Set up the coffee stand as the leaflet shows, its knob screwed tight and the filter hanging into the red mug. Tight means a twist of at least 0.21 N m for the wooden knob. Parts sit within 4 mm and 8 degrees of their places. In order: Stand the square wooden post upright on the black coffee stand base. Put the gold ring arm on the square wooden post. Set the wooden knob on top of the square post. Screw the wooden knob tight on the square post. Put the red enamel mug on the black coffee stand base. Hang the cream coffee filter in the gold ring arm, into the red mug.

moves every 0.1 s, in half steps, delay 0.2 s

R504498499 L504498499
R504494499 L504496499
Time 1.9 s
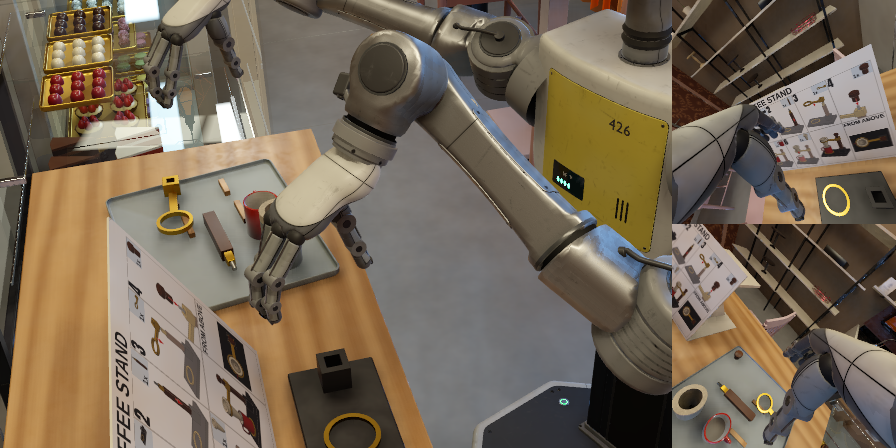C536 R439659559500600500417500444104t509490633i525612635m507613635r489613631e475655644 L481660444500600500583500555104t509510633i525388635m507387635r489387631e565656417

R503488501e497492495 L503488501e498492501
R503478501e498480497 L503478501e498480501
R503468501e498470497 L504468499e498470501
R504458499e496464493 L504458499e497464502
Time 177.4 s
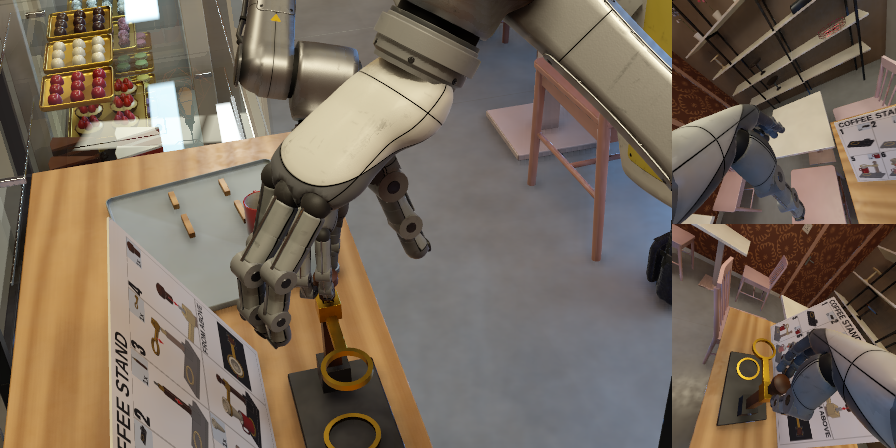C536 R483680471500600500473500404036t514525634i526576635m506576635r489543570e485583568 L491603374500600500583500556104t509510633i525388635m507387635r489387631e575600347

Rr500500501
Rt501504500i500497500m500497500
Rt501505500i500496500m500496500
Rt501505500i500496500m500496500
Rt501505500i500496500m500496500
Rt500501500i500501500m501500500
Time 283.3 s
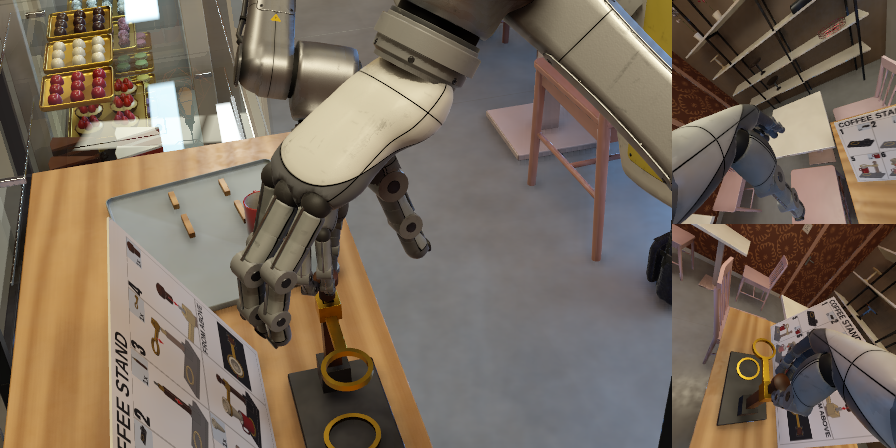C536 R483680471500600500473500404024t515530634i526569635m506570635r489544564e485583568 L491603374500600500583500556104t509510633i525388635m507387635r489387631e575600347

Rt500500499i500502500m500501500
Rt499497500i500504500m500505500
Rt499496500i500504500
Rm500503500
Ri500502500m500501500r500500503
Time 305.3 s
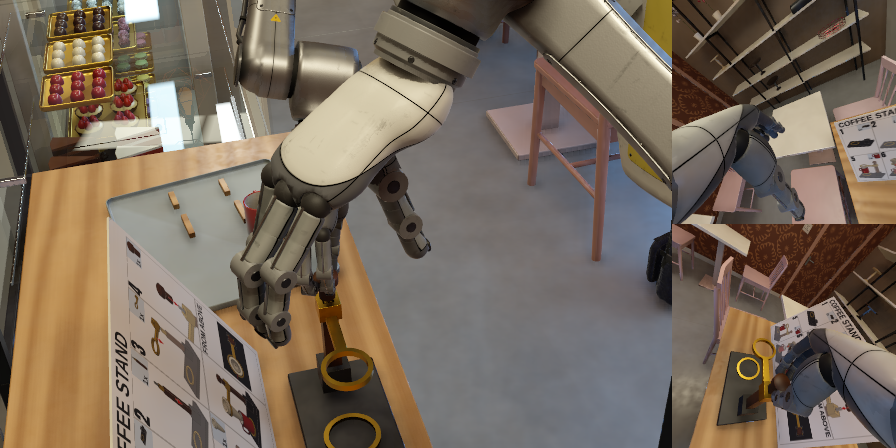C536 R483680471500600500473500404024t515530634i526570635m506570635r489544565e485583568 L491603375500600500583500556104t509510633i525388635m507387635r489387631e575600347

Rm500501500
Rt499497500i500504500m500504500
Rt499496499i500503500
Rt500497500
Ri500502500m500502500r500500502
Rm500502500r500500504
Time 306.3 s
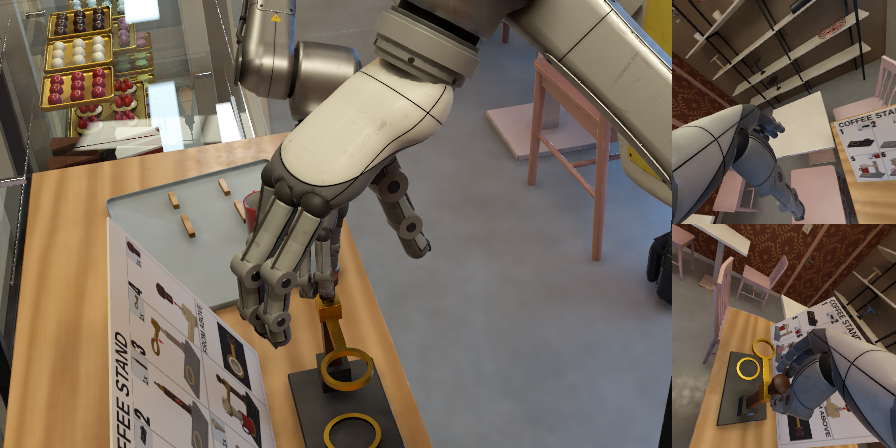C536 R483680471500600500473500404035t514525634i526576635m507576635r489544571e485583568 L491603374500600500583500556104t509510633i525388635m507387635r489387631e575600347

Rt501504500i500497500m500496500
Rt501504500m500496500
Rt501504500i500497500m500496500
Ri500497500m500496500
Rt500498500
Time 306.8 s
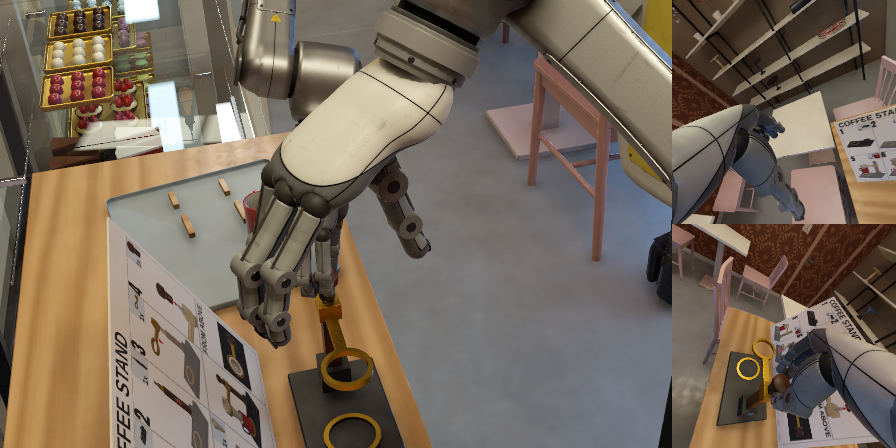C536 R483680471500600500473500404028t515528634i526573635m507572635r489544571e485583568 L491603375500600500583500556104t509510633i525388635m507387635r489387631e575600347

Ri500497501m500501500
Rt500506499i499500500m500498499
Rt501513497i499498499m500495498r500500497
Rt501512498i499498499
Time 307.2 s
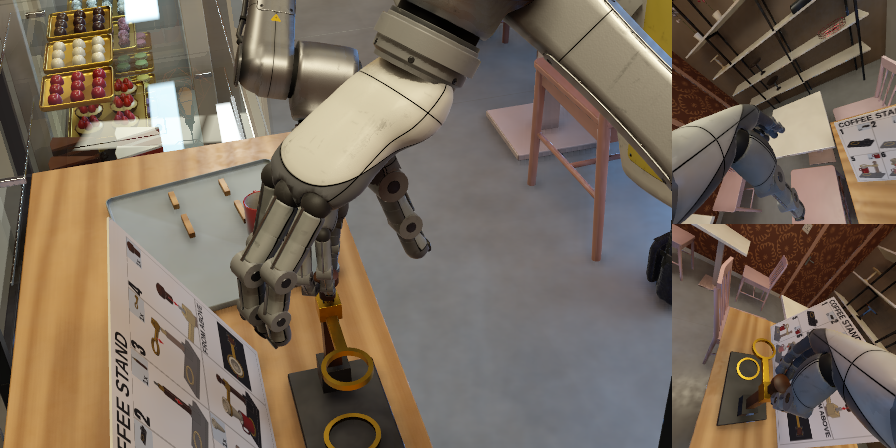C536 R483680471500600500473500404027t515527634i526570635m507571635r489544571e485583568 L491603374500600500583500556104t509510633i525388635m507387635r489387631e575600347

Rt501511498i500496499m500494499r500500497
Rt501513497i500494499m500493498r500500497
Rt501515496i499493498m499492497r500500497
Rt501515496i499494498r500500497
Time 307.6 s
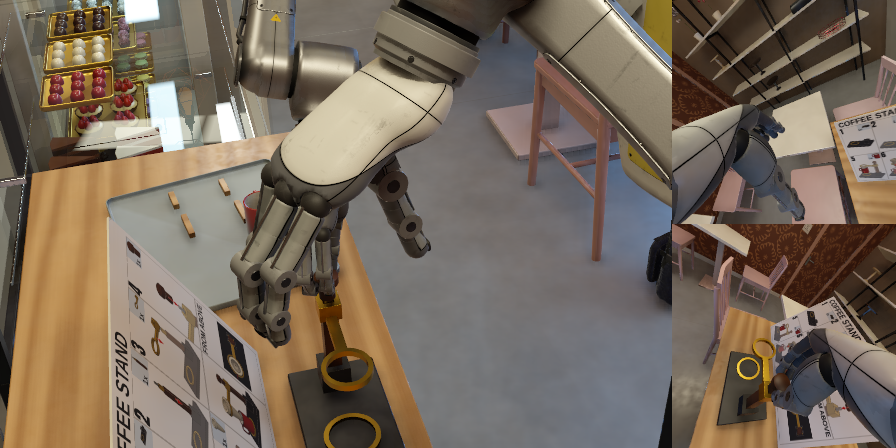C536 R483680471500600500473500404023t515531634i525570635m507570635r489544567e485583568 L491603375500600500583500556104t509510633i525388635m507387635r489387631e575600347

Rt501514496i499495498r500501497
Rt500507498i500498499m500497499r500500499
Rt500499500i500500501m501500500r500500502
Rm501501500
Ri500501500
Rt500499500m500501500
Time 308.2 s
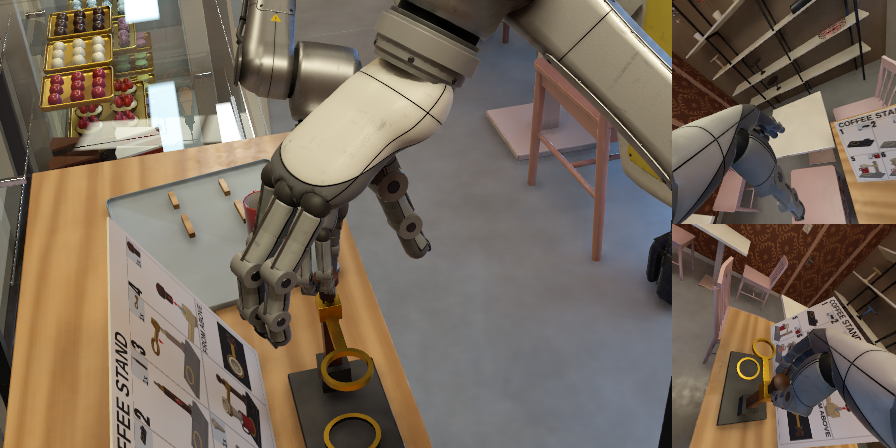C536 R483680471500600500473500404025t515529634i525570635m507570635r489544565e485583568 L491603375500600500583500556104t509510633i525388635m507387635r489387631e575600347

Ri500502500m500502500
Rt499496500i500505500m500505500
Ri500504500
Rm500504500r500500501
Rt500499500i500501500r500500503
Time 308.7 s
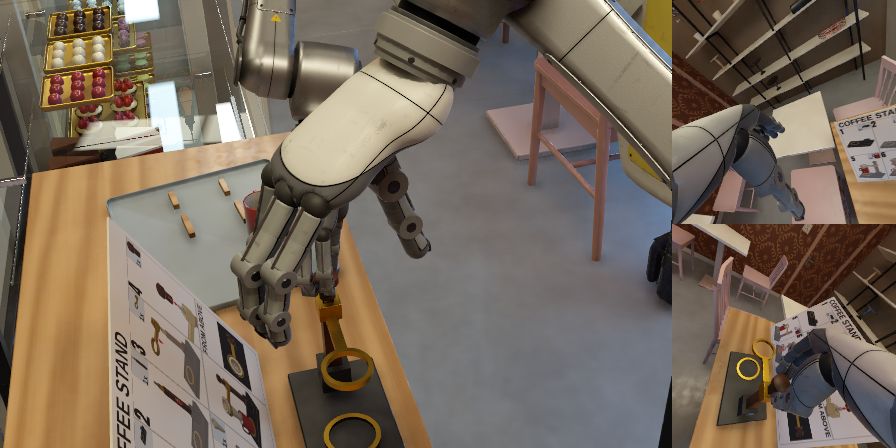C536 R483680471500600500473500404031t515527634i525574635m507574635r489544566e485583568 L491603374500600500583500556104t509510633i525388635m507387635r489387631e575600347

Ri500501500r500499504
hold
Ri500501500r500500502
hold
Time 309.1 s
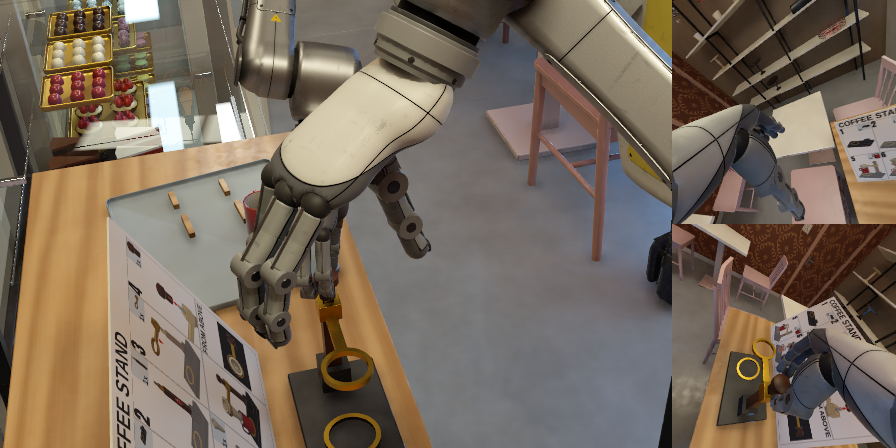C536 R483680471500600500473500404035t514525634i525575635m507576635r489544569e485583568 L491603374500600500583500556104t509510633i525388635m507387635r489387631e575600347

Rt501504500i500498500m500497500
Rt501505500i500496500m500496500
Rt501505500m500496500
Rt501504500i500496500m500496500
Rt500499500i500496500m500496500
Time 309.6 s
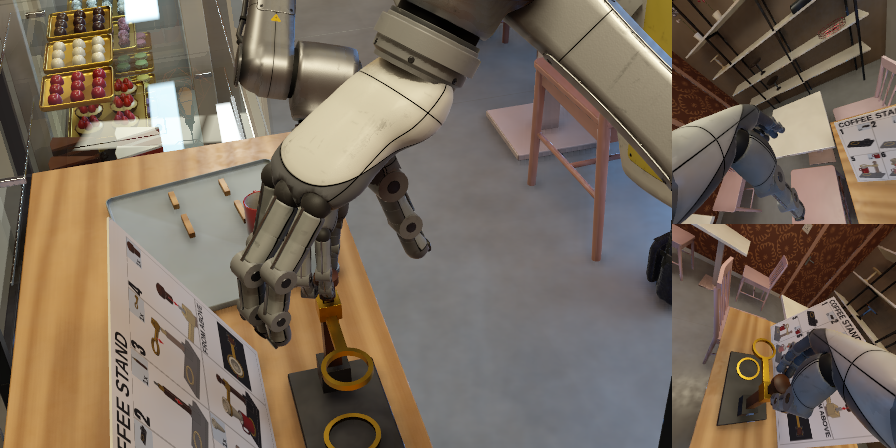C536 R483680471500600500473500404030t515528634i525574635m507574635r489544571e485583568 L491603374500600500583500556104t509510633i525388635m507387635r489387631e575600347

Rt500501500i500501500m499500500
Rt501510498i500498500m500497499r500500499
Rt502519495i499494498m499493497r500500497
Rt502524492i499490497m500490496
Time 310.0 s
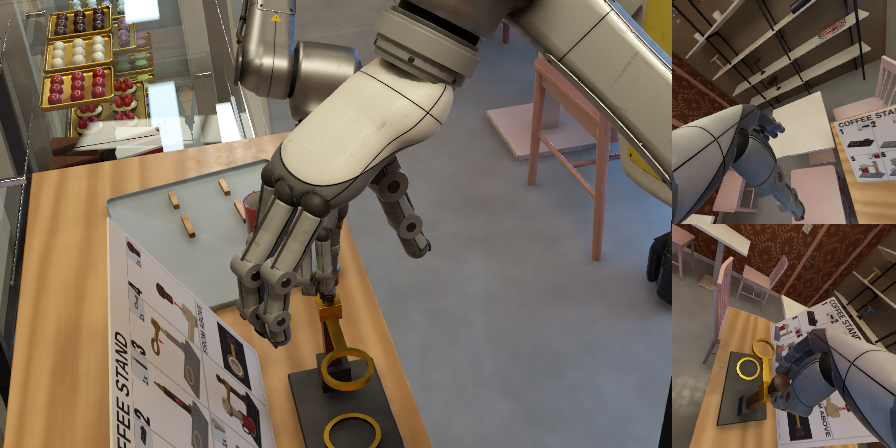C536 R483680471500600500473500404025t515530634i526571635m507571635r489544571e485583568 L491603374500600500583500556104t509510633i525388635m507387635r489387631e575600347

Rt502522492r500500497
Rt502522493i499490497m500489496r500500497
Rt502522493r500500497
Rt502521493r500500497
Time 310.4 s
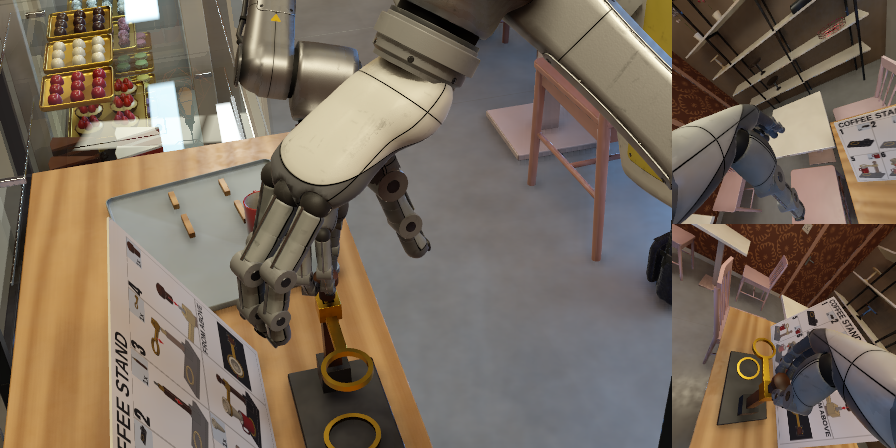C536 R483680471500600500473500404022t516532634i526570635m507570635r489544567e485583568 L491603375500600500583500556104t509510633i525388635m507387635r489387631e575600347

Rt502521493m499490496r500501497
Rt501520494i498492498m499491497r500501497
Rt501510497i499496499m500495498r500500499
Rt500501500i501500500m501500500r500499502
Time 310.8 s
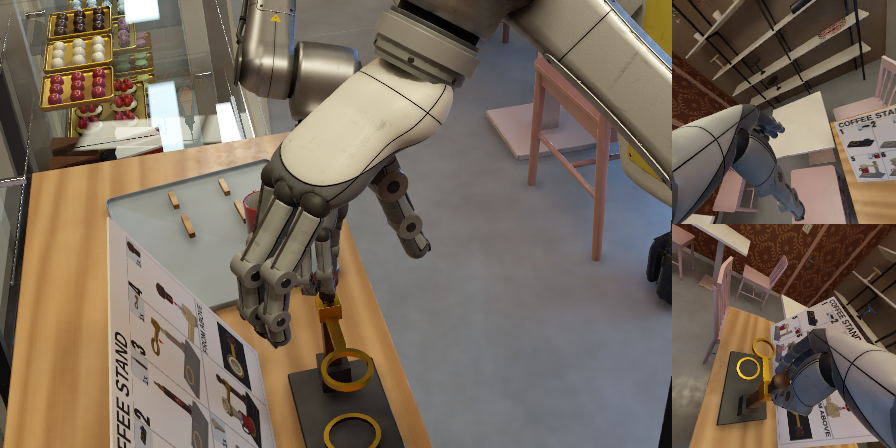C536 R483680471500600500473500404021t516532634i526569635m506569635r489544563e485583568 L491603375500600500583500556104t509510633i525388635m507387635r489387631e575600347

Rt500499500i501500500m501501500
Ri500501500m500501500
Rt500500499m500501500
Ri500502500m500501500
Rt499496500i500505500m500505500
Rt499495500r500500503
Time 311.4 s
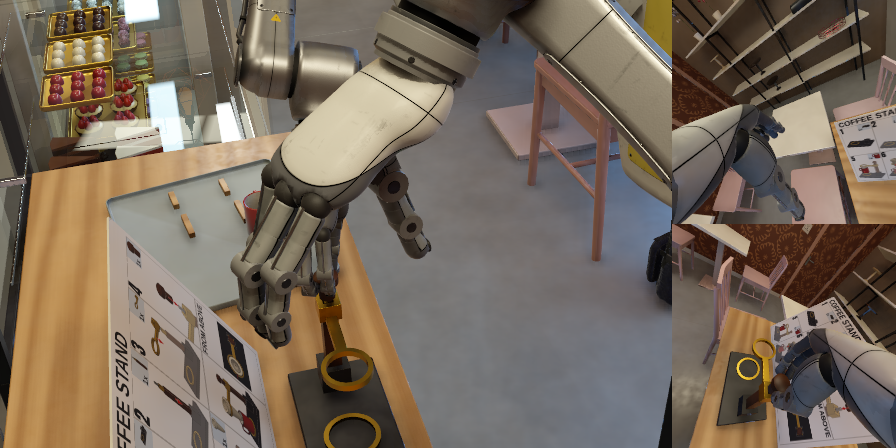C536 R483680471500600500473500404026t515529634i526571635m507571635r489543565e485583568 L491603374500600500583500556104t509510633i525388635m507387635r489387631e575600347

Rr500500505
Rt500498500i499502500r500500505
hold
Rr500500502
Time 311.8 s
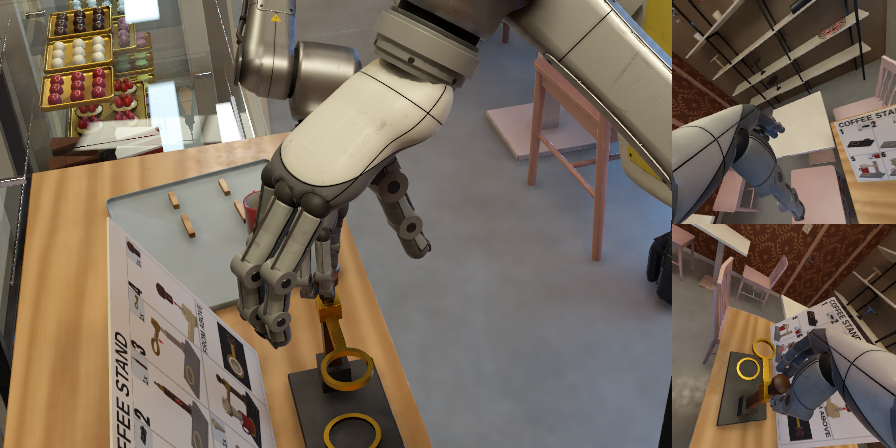C536 R483680471500600500473500404036t514524634i526576635m507576635r489543569e485583568 L491603374500600500583500556104t509510633i525388635m507387635r489387631e575600347

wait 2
Rt500503500i500498500m500497500
Rt501504500i500497500m500496500
Rm500496500
Rt500503500i500497500m500496500
Rt500503500i500497500m500496500
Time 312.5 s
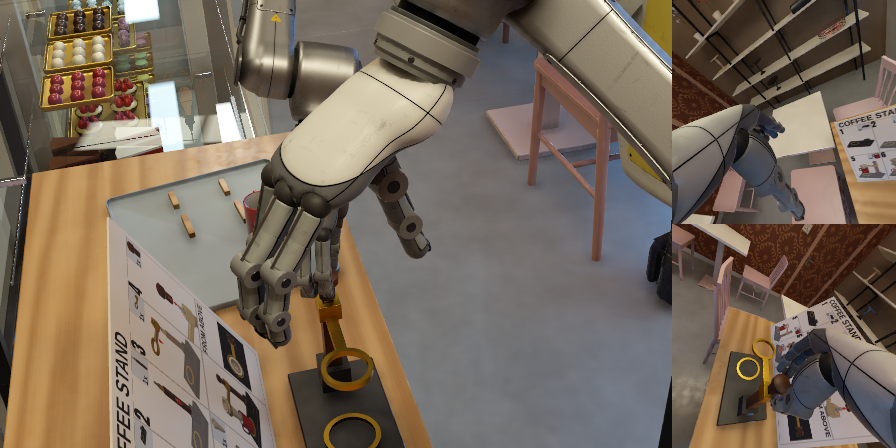C536 R483680471500600500473500404032t515526634i525575635m507574635r489543571e485583568 L491603374500600500583500556104t509510633i525388635m507387635r489387631e575600347

Ri500497500
Rt500498500i500497500m500501500
Rt500503499i501500500m500498499
Rt501512497i500497499m500494498r500500497
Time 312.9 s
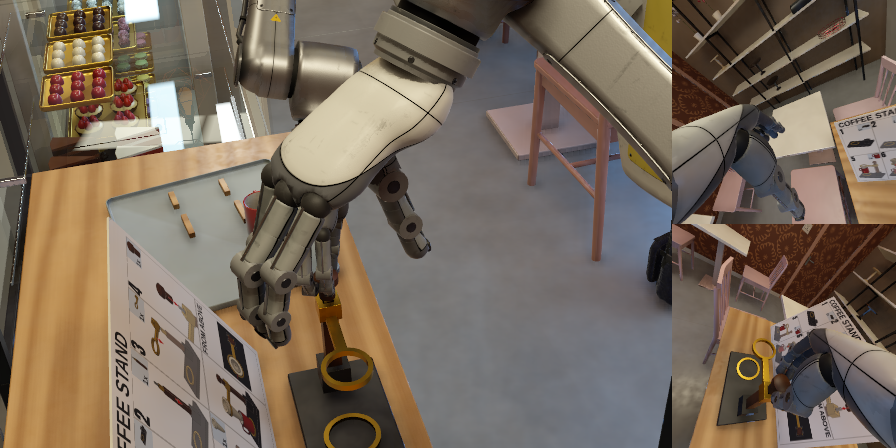C536 R483680471500600500473500404026t515528634i525570635m507570635r489543571e485583568 L491603375500600500583500556104t509510633i525388635m507387635r489387631e575600347

Rt501517496i499495498m500492497
Rt501512497i499496499m500494498r500500497
Rt501513497i499496499m499493498r500500497
Rt501514496i499495499m499492497r500500497
Rt501515496i499494499m499491497r500500497
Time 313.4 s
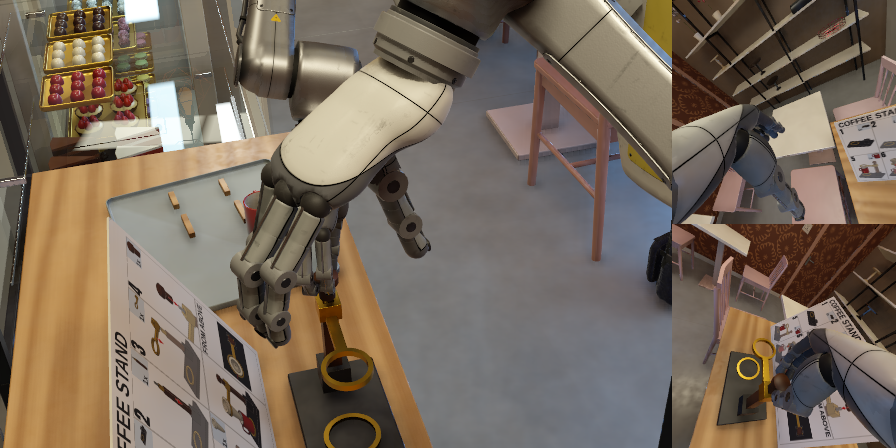C536 R483680471500600500473500404023t515531633i525570635m507570635r489543568e485583568 L491603375500600500583500556104t509510633i525388635m507387635r489387631e575600347

Rt501515496r500501497
Rt500508498i500497499m500496498r500500499
Rt500501500i500501500m500501500r500500502
Rt500499500
Ri500501500m500501500
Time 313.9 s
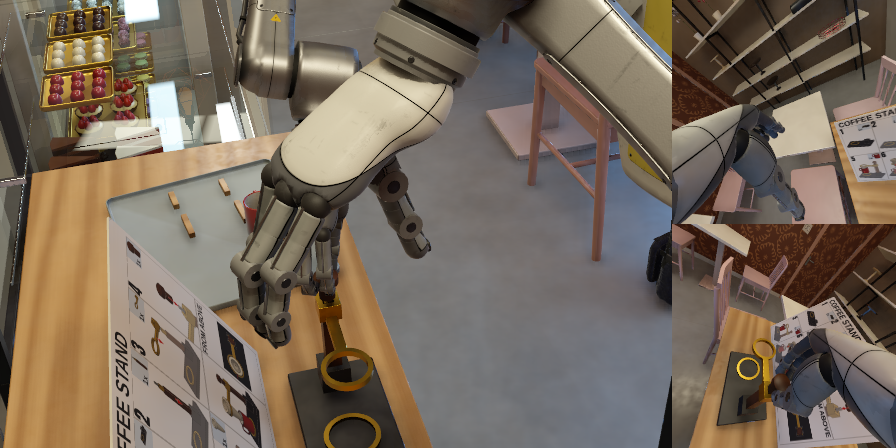C536 R483680471500600500473500404023t515531634i525569635m506569635r489544564e485583568 L491603374500600500583500556104t509510633i525388635m507387635r489387631e575600347

Rt500499500i500501500m500501500
Ri500502500m500502500
Rt500497500i500504500m500503500
Ri500502500m500503500
Ri500501500
Ri500501500m500503500r500500502
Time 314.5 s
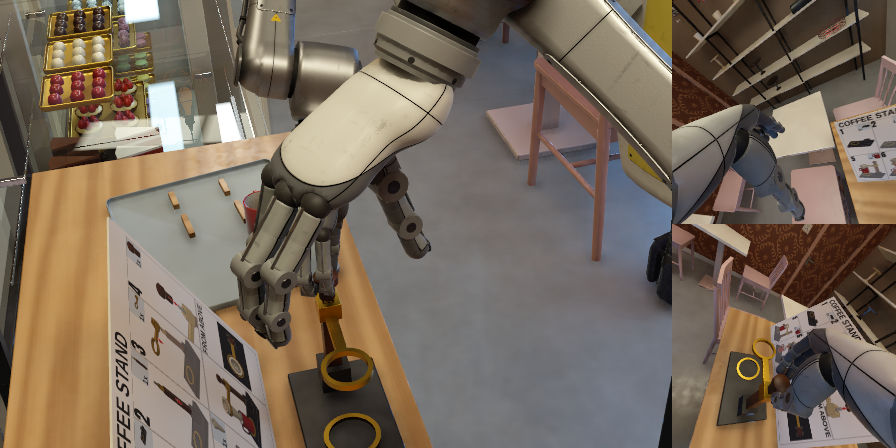C536 R483680471500600500473500404030t515527634i525573635m506573635r489544566e485583568 L491603374500600500583500556104t509510633i525388635m507387635r489387631e575600347

Rt500499500i500502500r500500503
Rr500500504
Ri500502500
hold
Rt500503500i500498500m501497500r500500501
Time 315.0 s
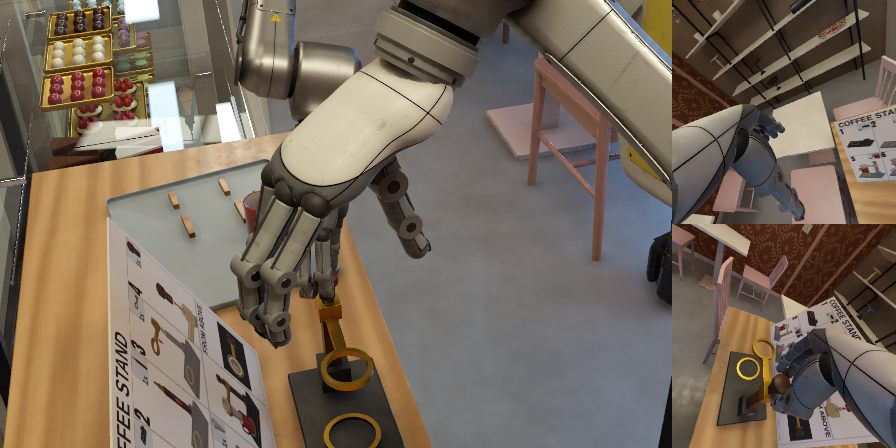C536 R483680471500600500473500404034t514526634i525575635m506576635r489544569e485583568 L491603374500600500583500556104t509510633i525388635m507387635r489387631e575600347

Rt501504500i500497500m501496500
Rm500496500
Rt500503500i500497500m500495500
Rt500503500i500497500
Rt500498500i500497500m500497500
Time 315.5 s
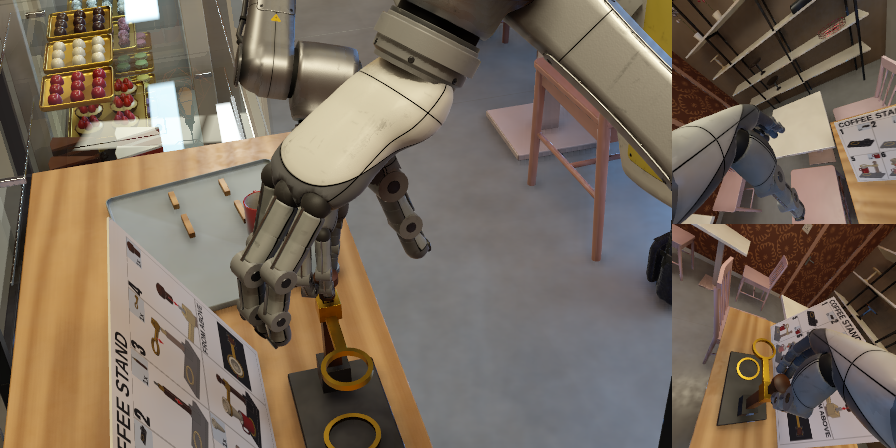C536 R483680471500600500473500404028t515529634i525573635m507572635r489544571e485583568 L491603375500600500583500556104t509510633i525388635m507387635r489387631e575600347

Rt500499500i500501500m500499500
Rt501509498i500498499m500496498r500500499
Rt502519495i499494498m499492496r500500497
Rt502524493i499490498m499489496
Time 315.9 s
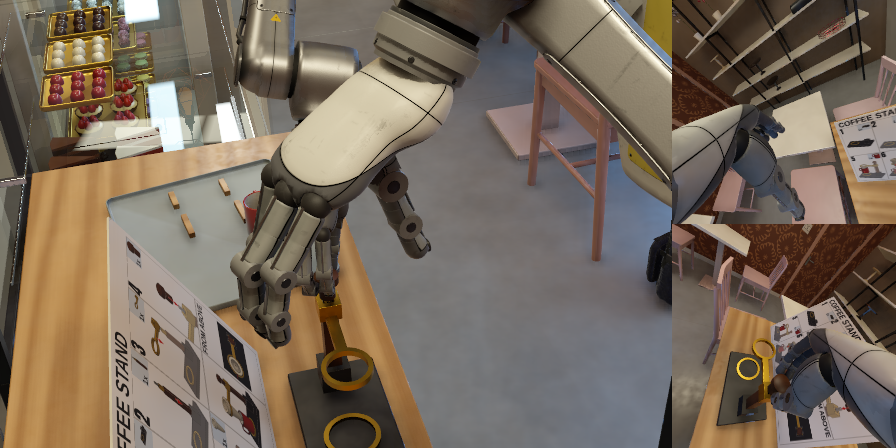C536 R483680471500600500473500404026t515529634i525571635m507570635r489544571e485583568 L491603374500600500583500556104t509510633i525388635m507387635r489387631e575600347

Rt502522493m499489496r500500497
Rt501514496i499495499m500492497r500500497
Rt500514496m500492497r500500497
Rt500514496r500500497
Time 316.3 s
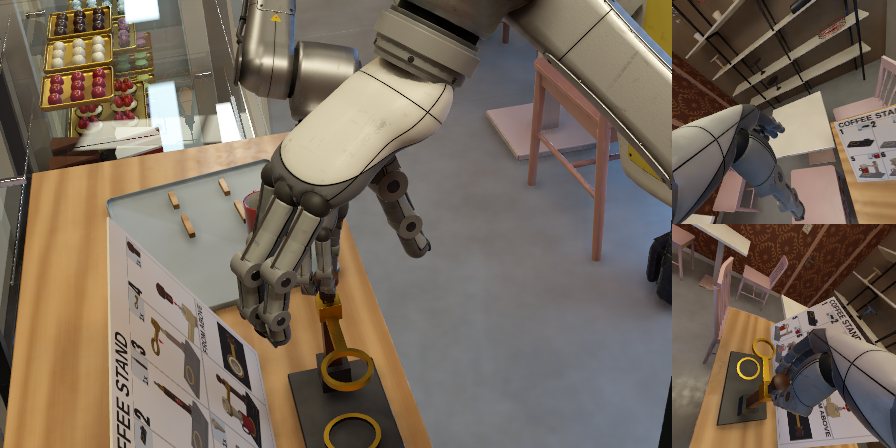C536 R483680471500600500473500404022t515531634i525569635m506569635r489544567e485583568 L491603375500600500583500556104t509510633i525388635m507387635r489387631e575600347

Rt500514496m500493497r500501497
Rt500507499i500498500m500496499r500500499
Rt500501500i501500500m500499500r500500502
Rt500499500i500501500m500501500
hold
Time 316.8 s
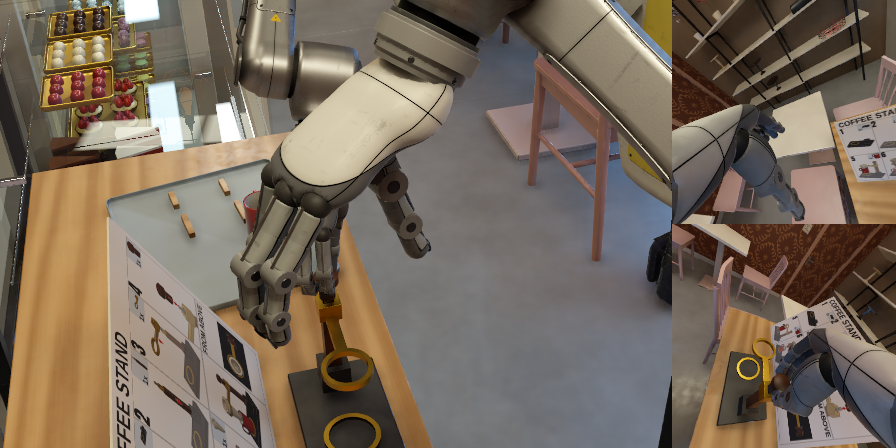C536 R483680471500600500473500404024t515530634i526570635m506569635r489544565e485583568 L491603375500600500583500556104t509510633i525388635m507387635r489387631e575600347

Rt500500499i499501500m500501500
Rt500499500i500502500m500501500
Rt499497500i500504500m500505500
Rt499496500m500504500
Rt500498500m500504500
Rt500499500i500502500m500502500r500500503
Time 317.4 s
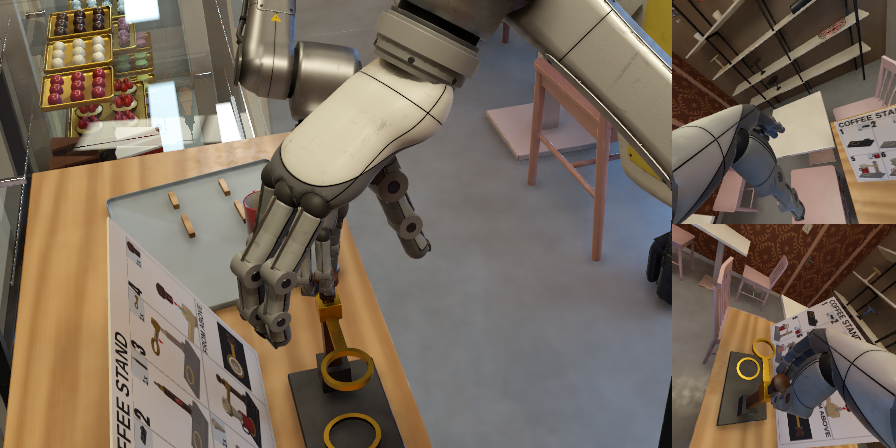C536 R483680471500600500473500404030t515527634i525573635m506573635r489544566e485583568 L491603374500600500583500556104t509510633i525388635m507387635r489387631e575600347

Rr500499504
Rm500501500
Rr500500502
hold
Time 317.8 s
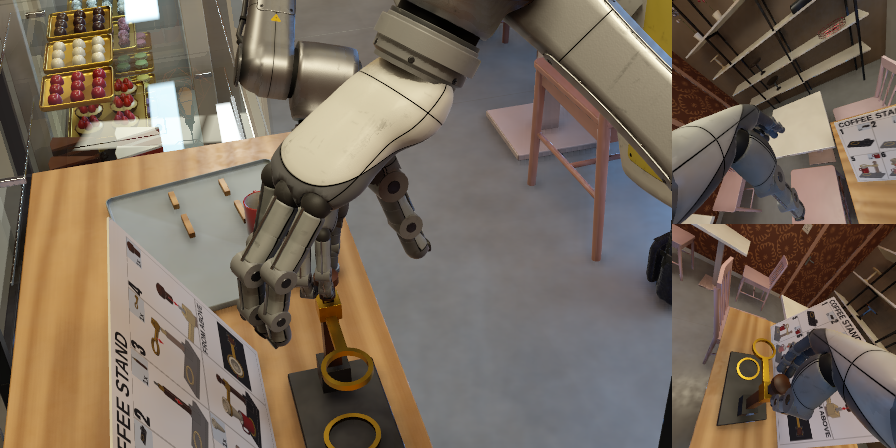C536 R483680471500600500473500404035t514525634i525576635m507576635r489543569e485583568 L491603374500600500583500556104t509510633i525388635m507387635r489387631e575600347

Rt500503500i500498500m500497500r500500501
Rt501504500i500497500m500495500
hold
Rt500503500i500497500m500495500
Rt500503500i500497500
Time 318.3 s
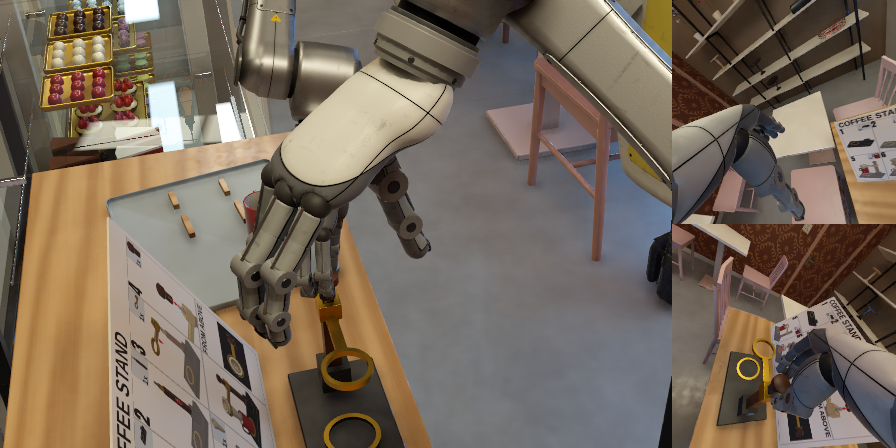C536 R483680471500600500473500404028t515528634i525573635m506572635r489543571e485583568 L491603375500600500583500556104t509510633i525388635m507387635r489387631e575600347

Rt500498500
Rt500499500i500502501m500499500
Rt500507499i500499500m500496499r500500499
Rt501512498i500497499m500495498r500500497
Rt501511498
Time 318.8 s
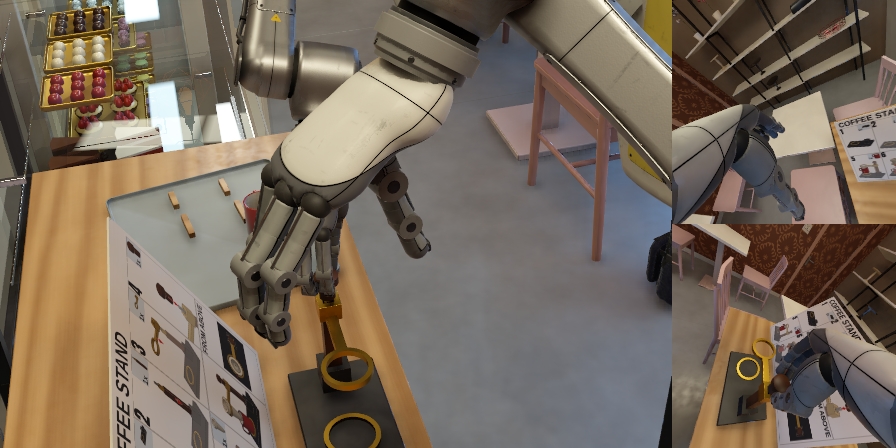C536 R483680471500600500473500404027t515528634i525572635m506570635r489543571e485583568 L491603374500600500583500556104t509510633i525388635m507387635r489387631e575600347

Rt501511498i500496499m500493498r500500497
Rt501512497i499495499m500492497r500500497
Rt501514496i499494499m500491497r500500497
Rt501515496r500500497
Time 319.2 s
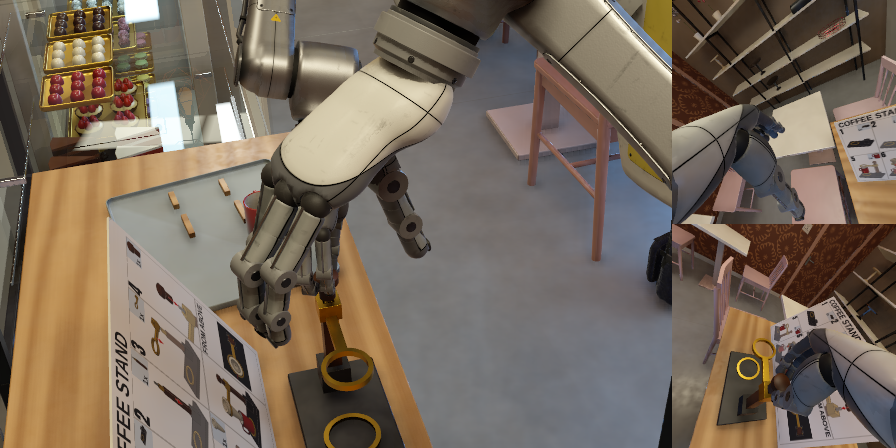C536 R483680471500600500473500404023t515531634i526570635m507569635r489543568e485583568 L491603375500600500583500556104t509510633i525388635m507387635r489387631e575600347

Rt501513496i499496499r500501497
Rt500507498i500498499m500496498r500500499
Rt500500501i500500499m499500500r500500502
Rt500499500i500501500m500501500
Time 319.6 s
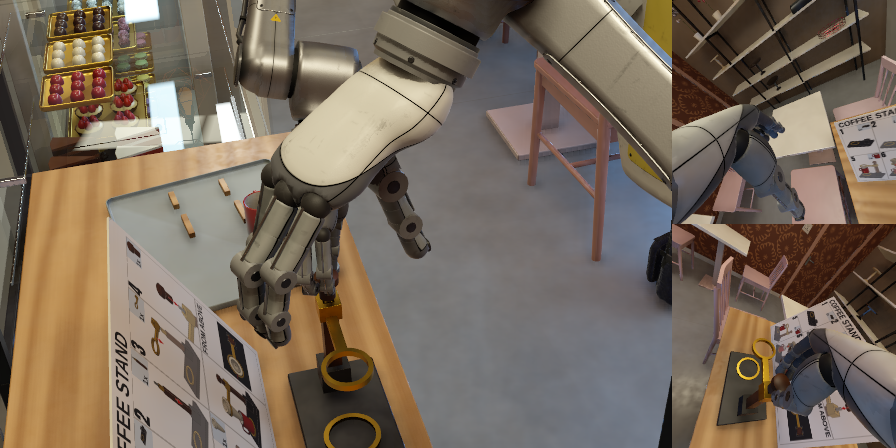C536 R483680471500600500473500404022t515531634i525569635m507569635r489544564e485583568 L491603375500600500583500556104t509510633i525388635m507387635r489387631e575600347

Rm500501500
Rt500500499i500501500m500501500
Rt500499500i500502500m500501500
Rt499496500i500505500m500506500
Rt499495500r500500502
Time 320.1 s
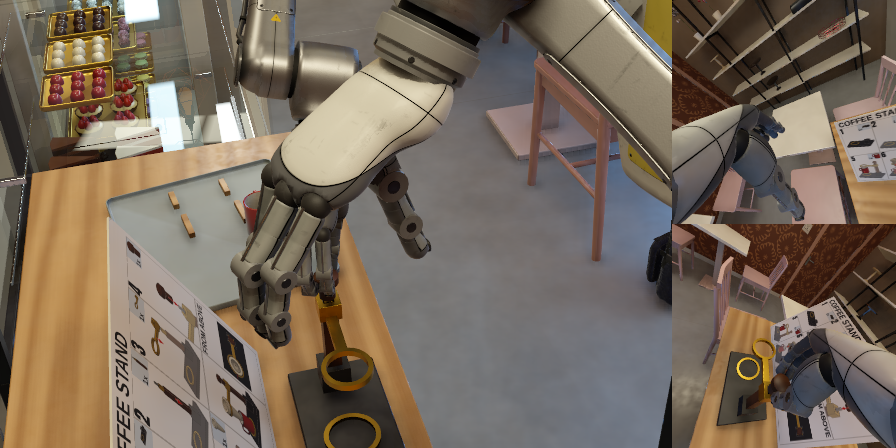C536 R483680471500600500473500404027t515528634i525571635m507571635r489543566e485583568 L491603374500600500583500556104t509510633i525388635m507387635r489387631e575600347

Rt500497500r500500504
Ri500502501r500500504
Rr500500503
hold
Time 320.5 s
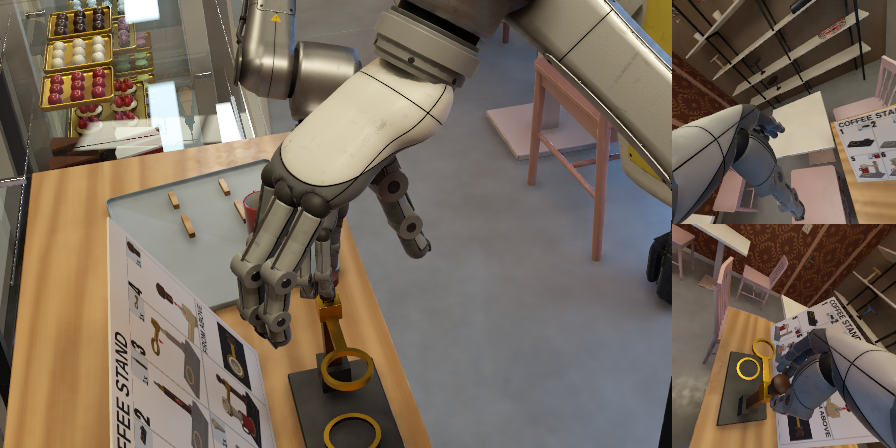C536 R483680471500600500473500404036t514524634i525575635m507576635r489543569e485583568 L491603374500600500583500556104t509510633i525388635m507387635r489387631e575600347

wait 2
Rt501504500i500495500m500496500
Rt501505500i500494500m500495500
Rt501505500i500493500m500495500
Rt501504500m500495500
Rt499500500m500499500
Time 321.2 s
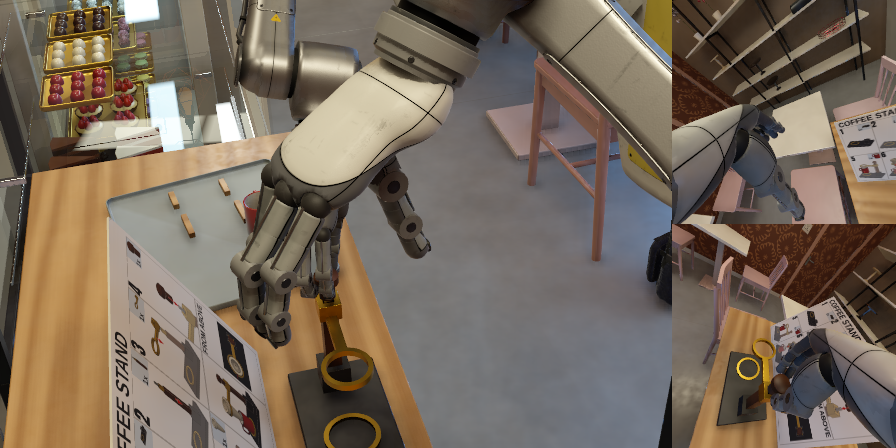C536 R483680471500600500473500404028t515528634i525572636m507573636r489543571e485583568 L491603374500600500583500556104t509510633i525388635m507387635r489387631e575600347

Rt501508498i500495498m500496498r500500499
Rt501517495i499491497m500493497r500500497
Rt502521494i499490497m500491497
Rt501519494m500492497r500500497
Rt502520494i498489497m499491497r500500497
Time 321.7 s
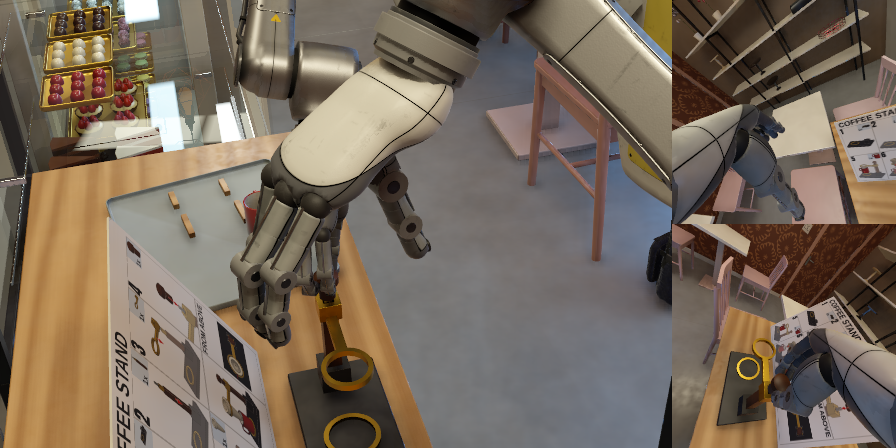C536 R483680471500600500473500404022t515531634i526568635m507569635r489543569e485583568 L491603374500600500583500556104t509510633i525388635m507387635r489387631e575600347

Rt501518495i498490497m499492497r500500497
Rt501517495r500500497
Rt501516496i499492498m500493498r500501497
Rt500508498i499496499m500497499r500500499
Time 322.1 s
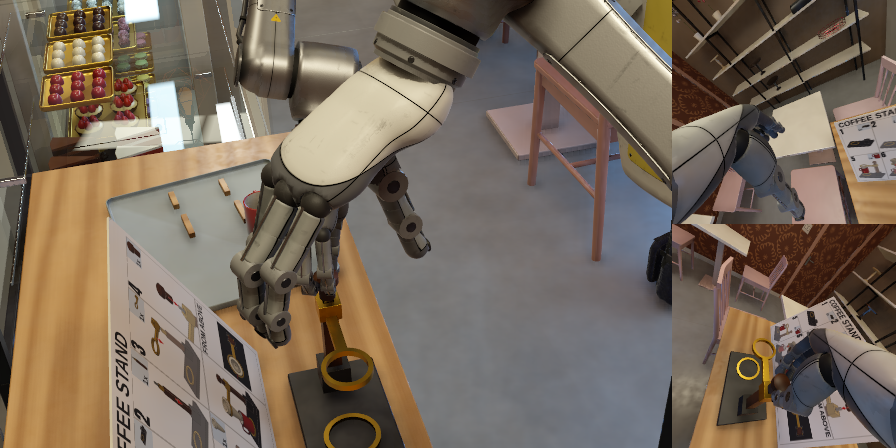C536 R483680471500600500473500404022t515531634i526568635m506569635r490543565e485583568 L491603375500600500583500556104t509510633i525388635m507387635r489387631e575600347

Rt500501500i499500500m500499500r500500502
Rt500499500i500501500m500501500
hold
Ri500501500m500501500
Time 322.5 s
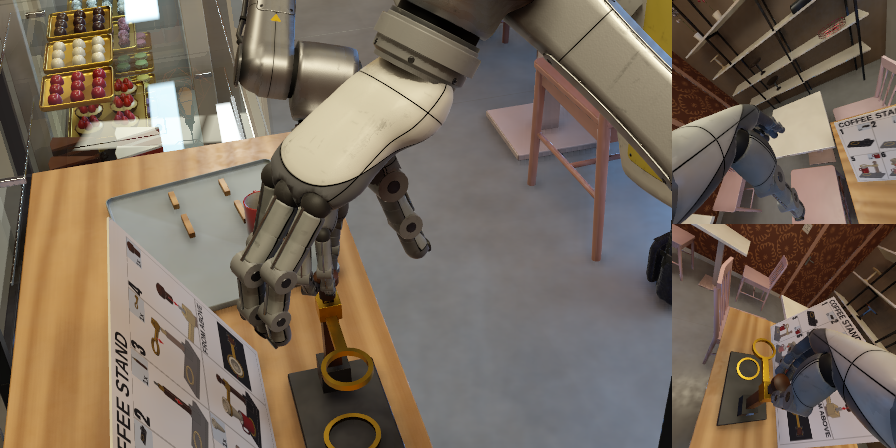C536 R483680471500600500473500404025t515529634i526570636m506570635r490544566e485583568 L491603374500600500583500556104t509510633i525388635m507387635r489387631e575600347

Rt500499500i500501500m500501500
Rt499496500i500505500m500506500
Rt499494500i500506500r500500503
Rt499496500r500500504
Rt500499500r500500504
Rt500501500
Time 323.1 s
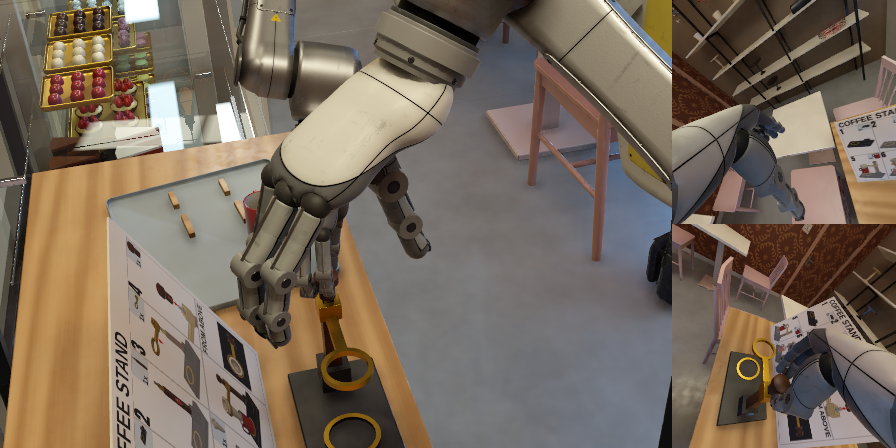C536 R483680471500600500473500404035t514524634i526575636m506576635r489544567e485583568 L491603374500600500583500556104t509510633i525388635m507387635r489387631e575600347

Rr500500502
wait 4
Rt501503500i500495500m501497500
Rt501505500i500494500m501495500
Ri500494500
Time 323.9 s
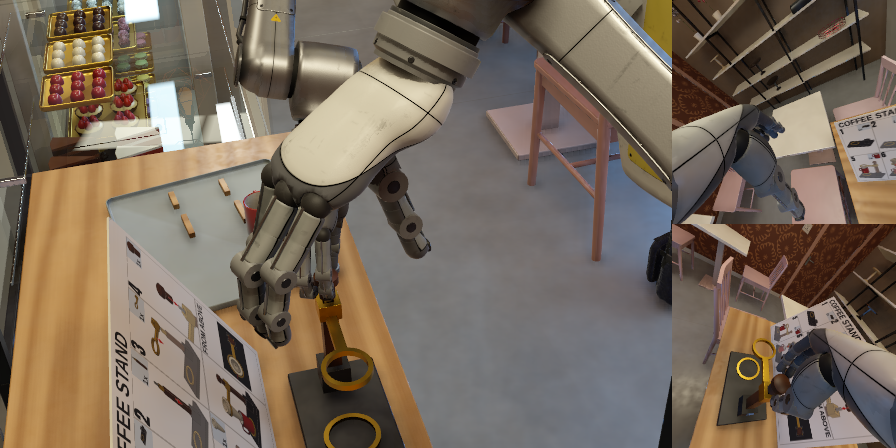C536 R483680471500600500473500404036t514525634i526576636m506576635r489544571e485583568 L491603374500600500583500556104t509510633i525388635m507387635r489387631e575600347

Rt501504500i500496500m500495500
Rt500499500i500499500m499500500
Rt500508498i499495498m499496498r500500499
Rt501517495i499491497m499493497r500500497
Rt502523493i498489496m500490496
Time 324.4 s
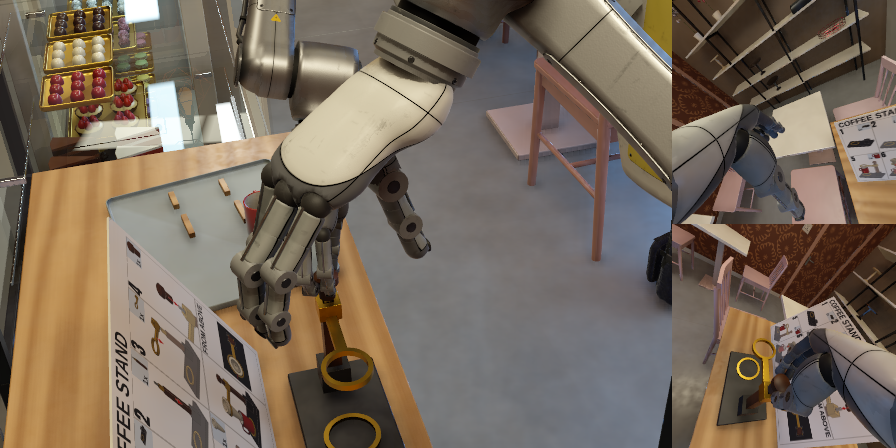C536 R483680471500600500473500404026t515528634i526570636m507571635r489544571e485583568 L491603375500600500583500556104t509510633i525388635m507387635r489387631e575600347

Rt502522493i498489497r500500497
Rt502522493i498488496m500490496r500500497
Rt502522493r500500497
Rt501521494i498489497m500491497r500500497
Rt500513496i499493498m500495498r500500497
Rt500507498i499496499m500497499r500500499
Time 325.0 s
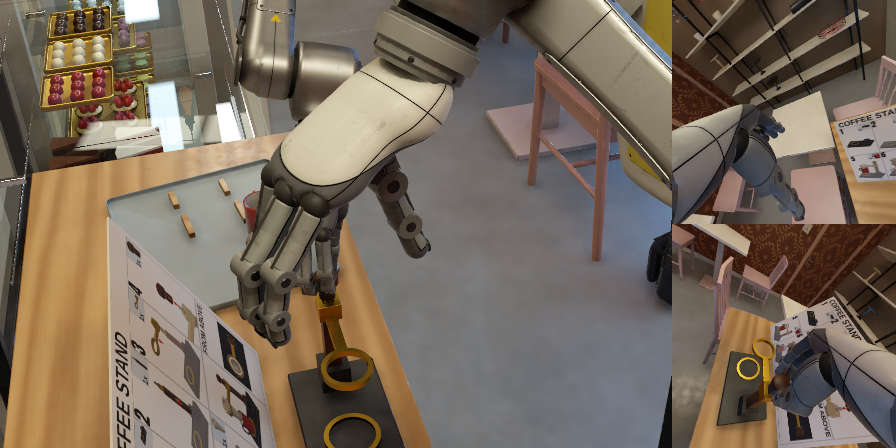C536 R483680471500600500473500404021t515531634i526568635m507569634r489544566e485583568 L491603375500600500583500556104t509510633i525388635m507387635r489387631e575600347

Rt500501500i500499500m500499500r500500502
Rt500499500i500501500m500501500
hold
Ri500501500m500501500
